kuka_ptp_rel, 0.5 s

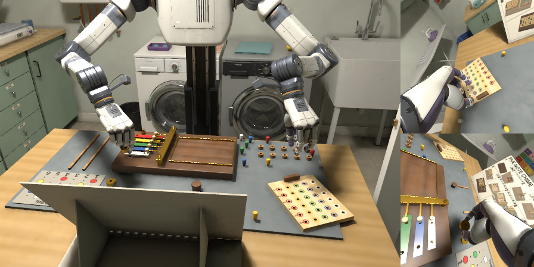R joints 42 39 -50 92 65 -59 -16, 575 -154 968, -1 0 -100, 61 79 0, 13, tips 15 27 124, 15 64 125, 7 45 63, -10 43 56, -22 42 51. L joints 24 46 -28 106 22 -81 54, 561 341 988, -1 0 -100, -91 -41 0, 12, tips 11 -26 124, 21 -72 125, 6 -34 78, -12 -67 121, -18 -33 68. Torso joints 839. Base. Camera 1418 181 1490, -87 -11 -48, -12 99 -2

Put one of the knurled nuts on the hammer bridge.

R: PTP_REL {A1 1.00, A2 -6.15, A3 -4.76, A4 2.59, A5 -5.79, A6 -0.99, A7 5.20}
R: GRIP(0.0)
R: SET_thumb({thumb_x -0.8, thumb_y -1.2, thumb_z 0.9})
R: SET_index({index_x -0.1, index_y 1.3, index_z 0.2})
L: PTP_REL {A1 -0.02, A2 -0.05, A3 -0.05, A4 0.01, A5 -0.09, A6 -0.01, A7 0.04}
L: GRIP(11.6)
